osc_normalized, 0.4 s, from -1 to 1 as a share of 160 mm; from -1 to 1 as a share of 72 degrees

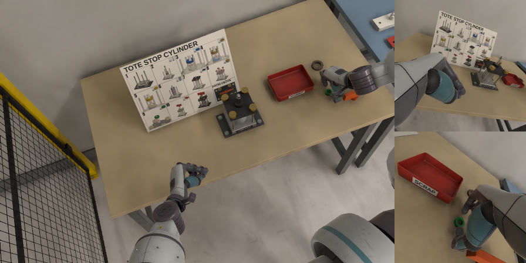R 630 -310 10, 0 0 -100, 97 -23 0, 23, tips 24 27 133, 25 88 135, 9 54 93. L 578 315 143, 3 -77 -64, -100 -3 0, 0, tips 12 -56 151, 27 -55 152, 9 -54 92. Base. Camera 121 444 1350, 44 -14 -89, -52 -85 -12

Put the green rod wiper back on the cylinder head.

[0.001, 0.001, -0.044, 0.000, 0.000, 0.000, 0.61, 0.000, 0.000, 0.000, 0.000, 0.000, 0.000, 0.000, 0.000, 0.000, 0.000, 0.000, 0.000, 0.000, 0.000, 0.000, 1.00, 0.000, 0.000, 0.000, 0.000, 0.000, 0.000, 0.000, 0.000, 0.000, 0.000, 0.000, 0.000]
